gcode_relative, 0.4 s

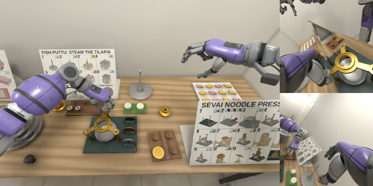R 449 -183 362, 32 38 -87, 56 66 50, 60, tips 15 10 124, 24 85 125, 7 85 125, -10 40 66. L 444 169 123, 0 -1 -100, 8 100 -1, 25, tips 19 -27 124, 24 -66 125, 5 -69 125, -10 -43 56. Base. Head 0 48. Camera 98 0 621, 67 0 -74, 0 -100 0

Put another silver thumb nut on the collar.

T1 G91 G1 X0.0 Y0.0 Z0.0 A0.0 B0.0 C0.0 S59.5
T2 G91 G1 X2.8 Y-0.9 Z9.5 A0.5 B-0.5 C0.0 S34.6
T2 M100 (thumb) -1.5 3.5 0.0
T2 M100 (index) 0.1 -4.4 0.0
T2 M100 (middle) 1.0 -1.5 0.0
T2 M100 (ring) 0.0 0.4 5.3
